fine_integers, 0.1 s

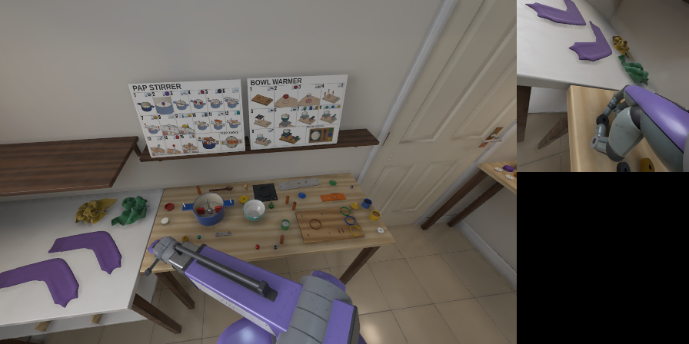R 557 363 6, 1 0 -100, 86 51 0, 1, tips 17 31 104, 19 63 104, 7 33 77, -8 29 70, -16 30 61. Base. Camera 30 137 892, 66 -31 -69, -43 -90 0
55661,36336,574,15530,27251,19,119,1734,3145,10438,1856,6269,10422,677,3259,7665,-821,2897,7012,-1646,3015,6117,0,0,0

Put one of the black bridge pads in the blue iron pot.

55654,36330,1880,15530,27254,9,0,1750,3462,10277,1920,5901,10232,665,3203,7395,-827,2825,6708,-1559,3091,5996,17,-2,-1
